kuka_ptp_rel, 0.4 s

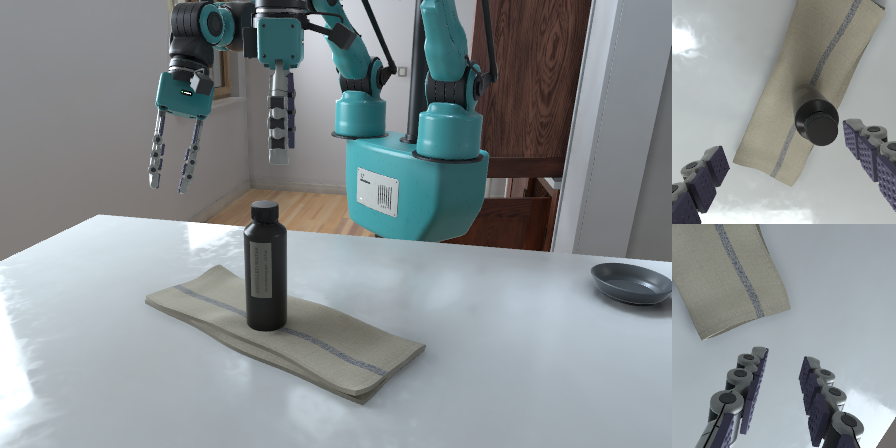R joints -31 55 106 1 68 134, 723 234 1172, 32 20 -93, 93 -27 26, 30. L joints 24 40 102 0 90 122, 628 441 1246, 0 0 -100, 56 83 0, 97. Torso joints 355. Camera 956 1047 1374, -54 -78 -32, -83 56 2

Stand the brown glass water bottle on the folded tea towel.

END
